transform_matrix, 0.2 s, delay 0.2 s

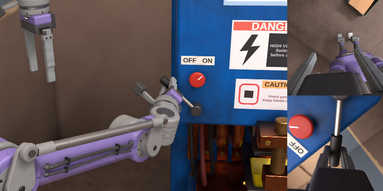R 645 103 1235, 70 71 0, -50 50 -71, 21. L 309 164 1342, 0 0 -100, 0 -100 0, 80. Camera -74 -723 1695, 55 72 -41, 79 -61 -2
right matrix: 0.504 -0.502 0.703 0.645 -0.498 0.496 0.711 0.103 -0.706 -0.709 0.001 1.235; gripper: 0.021
left matrix: 1.000 0.001 0.001 0.309 0.001 -1.000 0.000 0.164 0.001 0.000 -1.000 1.342; gripper: 0.080

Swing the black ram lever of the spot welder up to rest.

right matrix: 0.497 -0.500 0.709 0.647 -0.499 0.503 0.705 0.101 -0.710 -0.705 0.001 1.233; gripper: 0.060
left matrix: 1.000 0.001 0.000 0.310 0.001 -1.000 0.000 0.164 0.000 0.000 -1.000 1.342
